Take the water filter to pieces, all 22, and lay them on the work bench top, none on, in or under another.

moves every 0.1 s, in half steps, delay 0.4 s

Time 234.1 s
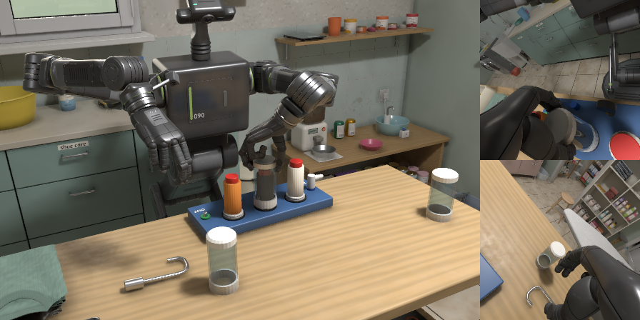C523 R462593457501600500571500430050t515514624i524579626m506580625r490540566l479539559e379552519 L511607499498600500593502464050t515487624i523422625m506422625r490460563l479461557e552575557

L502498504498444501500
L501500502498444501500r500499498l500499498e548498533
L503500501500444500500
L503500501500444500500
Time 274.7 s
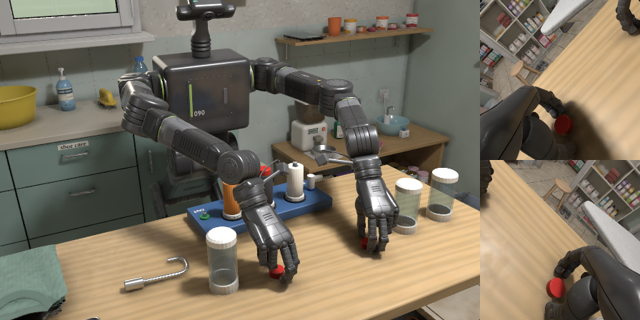C523 R514640439501600500559500419046t514516624i524577625m506578626r490540566l479539560e439575507 L565639463501600498484502599047t515485624i524423626m506422625r490460566l479461560e565584565

R487426526500498500500t501499500i500501500m500501500 L480426529500508500500t500501500i500499500m499499500
R481426540 L472426536500510500500e529460523
R476432547500496500500t500498500i500502500m500502500 L469430540500512500500t500503500i500498500m500498500
R472436549i500502500e451446506 L467430543503514501500
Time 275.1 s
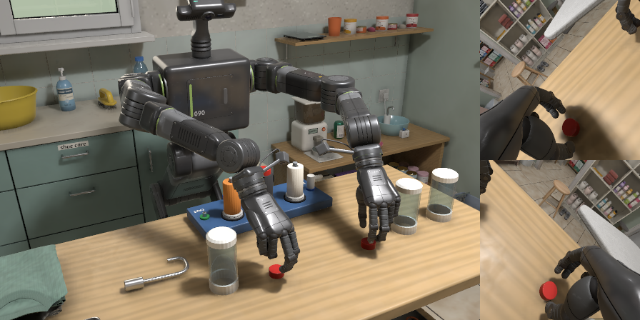C523 R514632439501600500559500419046t514516624i524577625m506578626r490540566l479539560e437571507 L565631463501600498484502599046t515483624i524423626m507422625r490460566l479461560e567581566

R471436548500496500500t500498500i500503500m500502500 L467426543501514502500i500498500m500498500e520466523
R473436551t500498500e458452511 L465428544500514500500t500502500i500498500
R474450557503496501500t500498500i500502500m500502500 L463446550503514501500t500502500i500497500m500498500
R477440558t500498500i500502500m500502500 L460440552500514500500t500502500m500498500
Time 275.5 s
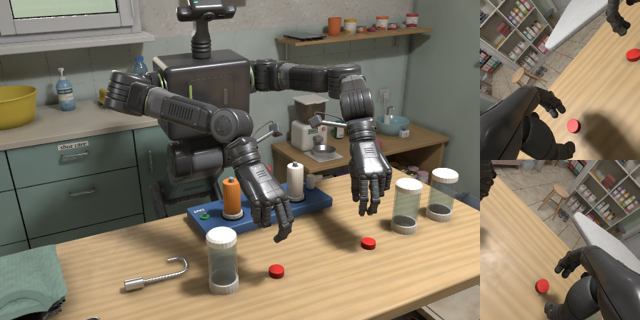C523 R511618445501600499560499420048t515515624i524578625m506579626r490540566l479539560e429561507 L561617470501600498490502599048t515484624i524422626m506421625r490460566l479461560e573573572

R475454566503496501500t500498500i500502500m500502500 L453456560500514500500t500502500i500498500
R468468572501496502500t500498500i500502500m500502500 L446472564500512500500t500503500i500498500m500498500
R468480575t500498500i500502500m500502500 L443482563501512502500m500498500e518486529
R464492576500498500500t500498500 L443494567503512501500i500498500m500498500
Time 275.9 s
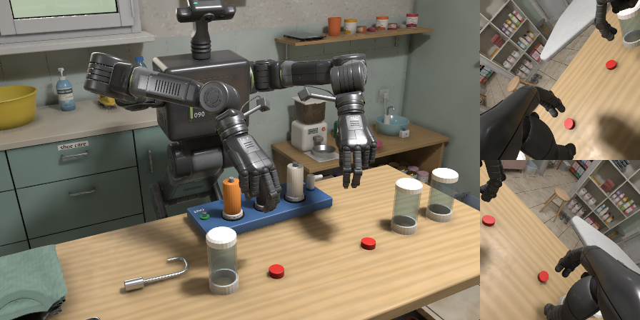C523 R506606455501600499562499421053t515513624i524581625m506581626r490540566l479539560e418551509 L554604478501600498500502600053t515487624i524419626m506419625r490460566l479461560e577567577

R462498577502496499500 L442496570501510502500
R462504577 L445502571500510500500
R465508574501496502500e461486517 L448506567500510500500
R478530555 L463528550503508501500
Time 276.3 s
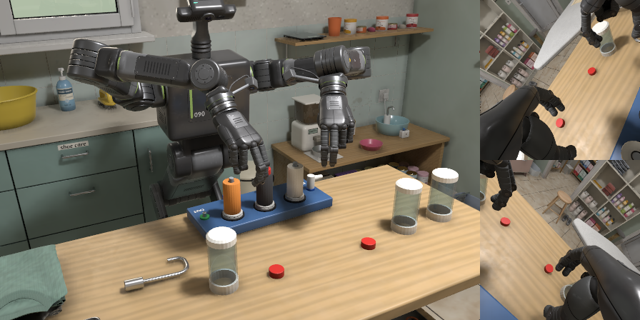C523 R500599469501600499563499423057t515511624i524583625m506583626r490540566l479539560e408544513 L544597490501600498509502600058t515490624i524417626m506417625r490460566l479461560e582563584

R489552534 L477552529e509518509
R496562514 L491564512501502502500
R497552504 L496556502
R495542503 L498544501
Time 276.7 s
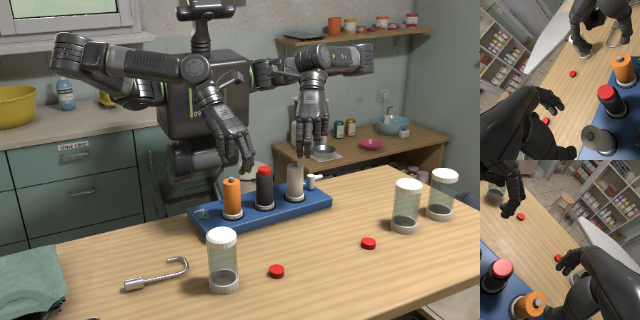C523 R493600484501600499565499424059t515510624i524584625m506584626r490540566l479539560e398541516 L533598504501600498516502599059t515490624i524416626m506416625r490460566l479461560e586562590

R496528505 L498528501
R497514504 L499514503
hold
hold
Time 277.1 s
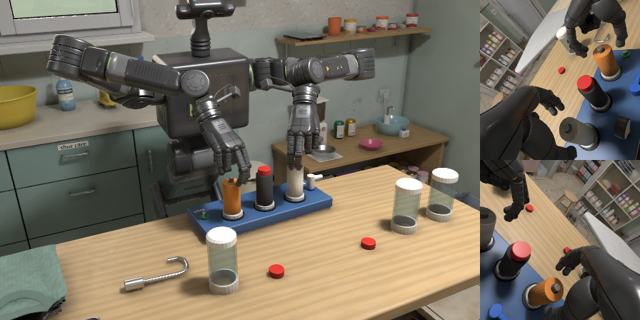C523 R491611488500600500565500424059t515509624i524584625m506584626r490540566l479539560e398543515 L530609508500600498518502598059t515490624i524416626m506416625r490460566l479461560e587567591

hold
L498498501
hold
R500498500
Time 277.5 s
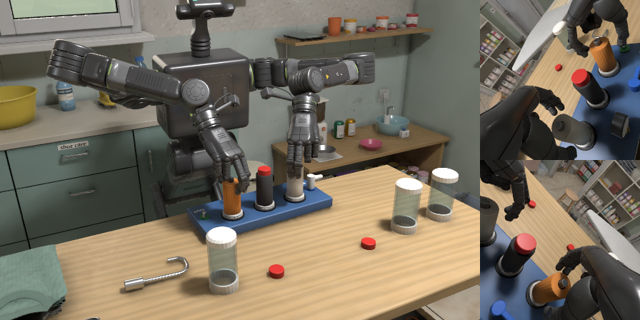C523 R491615488500600500565500424059t515509624i524584625m506584626r490540566l479539560e398545514 L530613508500600498518502598059t515490624i524416626m506416625r490460566l479461560e588569591

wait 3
R500498500t500502500i500499500m500499500 Lt500499500
R499498498t501506500i500497500m500497499r500500499l500500499 Lt500495500i499502500m500502500l500500499
Rt500502500m500498500r500501500l500501500 Lt500497500i500502500l500499500
Rt500505500i500495500m500495500l500501500 Lt500495500i500505500m500505500l500499500
Rt500504500i500495500m500495500r500500501l500500501 Lt500496500i500505500m500505500l500500501
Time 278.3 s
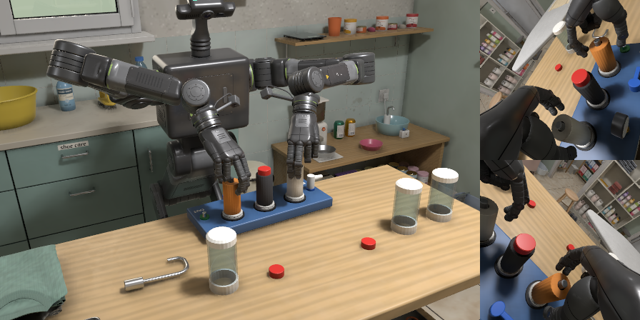C523 R491615488500600500565500424059t515509624i524584625m506584626r490540566l479539560e398545514 L530613508500600498518502598059t515490624i524416626m506416625r490460566l479461560e588569591

Ri500495500m500495500 Lt500496500i500505500m500505500
Rt500504500i500495500m500495500 Lt500496500i500505500m500505500l500501500
Rt500504500i500495500m500495500 Lt500496500i500505500m500505500
Rt500504500i500495500m500495500 Lt500496500i500505500m500505500
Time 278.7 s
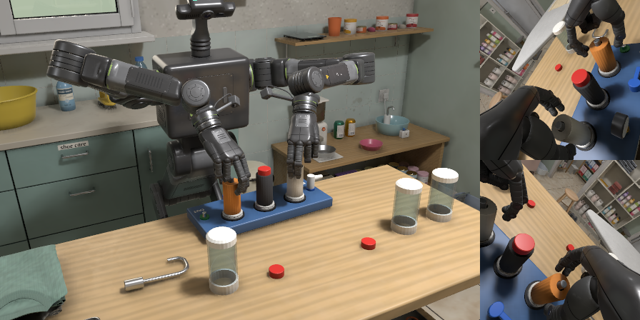C523 R491615488500600500565500424053t515513624i524581625m506581625r490541566l479540559e398545514 L530613508500600498518502598054t515487624i524418626m506418625r490460566l479461560e588569591

Rt500504500i500495500m500495500 Lt500496500i500506500m500505500
Rt500501500i500495500m500495500 Lt500496500i500506500m500505500
Rt500504499i500499500m500499499r500500499l500500499 Lt500501500i500501500m500505500
Rt501512498i499497499m500497498r500500497l500500498 Lt500496499i499503499m500502499
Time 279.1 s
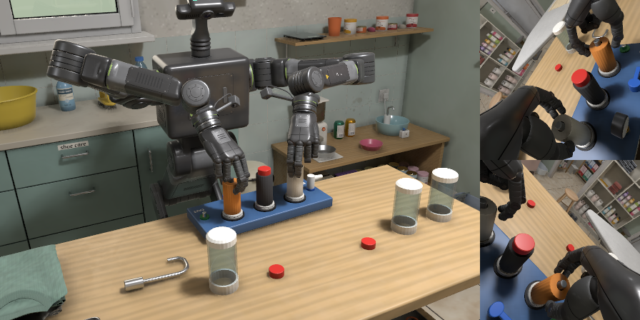C523 R491615488500600500565500424041t515518624i524574625m506574625r490540567l479539560e398545514 L530613508500600498518502598042t515482624i524425626m506425625r490460566l479461560e588569591

Rt501519496i499494499m500494498l501500497 Lt501488498i499505499m500503499r500500498l500499498
Ri499493498m500493498r500500497 Lt501482496i499507498m500505497r500500497l501500497
Rt501517496i499490498m500491498r500500497l501501497 Lt501486498i500506499m500504499l501499497
Rr500500497 Li499507498m500506498r500500497l501499497
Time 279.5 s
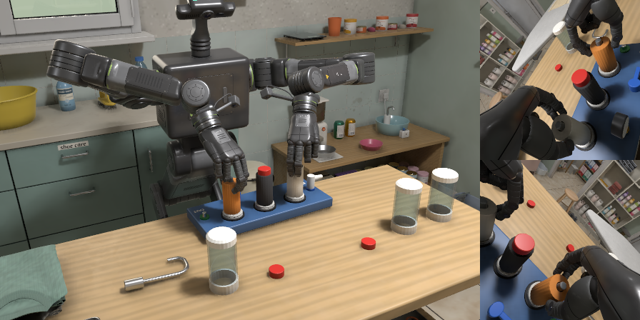C523 R491615488500600500565500424037t515519625i524571626m506571626r490540566l479539560e398545514 L530613508500600498518502598037t515481625i524429626m506429626r490460566l479461560e588569591

Rm500490497r500500497l500500498 Lt501487498i499508499r500500497
Rr500500497l500500498 Ll500500498
Lt501486497r500500497l500500498
Rm500491497r500501497l500501498 Li499508498l500500498
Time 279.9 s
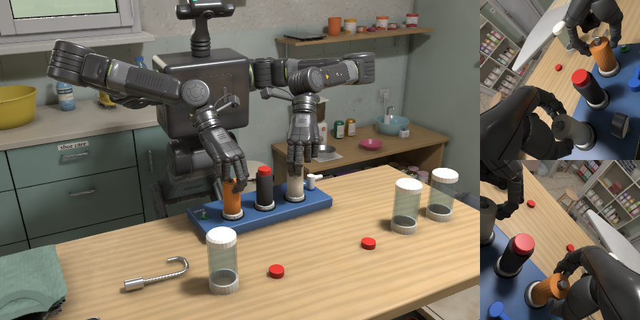C523 R491615488500600500565500424035t515522624i524572625m506572625r490540563l479539557e398545514 L530613508500600498518502598035t515479624i524429625m506429625r490460563l479461557e588569591

R501494502 L497496504t502485497m500507498r500499497l500499498
R501492502 L497492504l500499498
R501488502r500501499l500501498 L497488504t502484497i499509498r500499498l500499498
R500486500 L498486501r500499498
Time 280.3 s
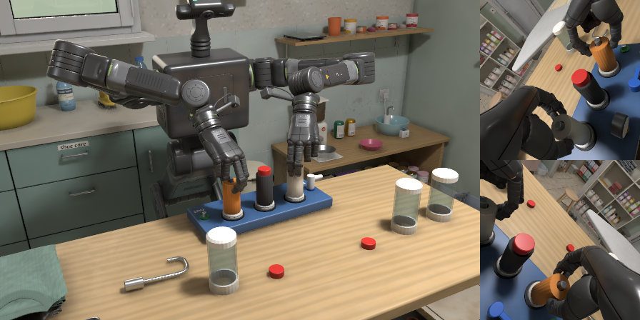C523 R491615488500600500565500424034t515522624i524571625m506571625r490540559l479540554e398545514 L530613508500600498518502598035t515479624i524429626m506429625r490460560l479460554e588569591

R500484500 L498484501l500499499
R498482501r499501499 L497480499t501483496m500507498r500499499
R498482501 L498484501r499498499
L498490501m500508498
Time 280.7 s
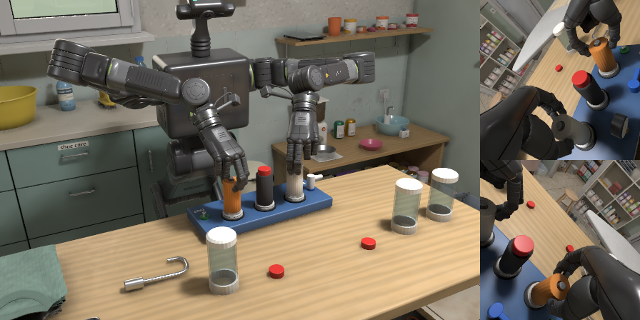C523 R491614488500600500565500424034t515521624i524571625m506571625r490541557l479541552e398545514 L529612508500600498518502598035t515479624i524429625m506430625r490459557l478459552e588569591

Lt502482496i499510498
hold
hold
R501490502 L499488503
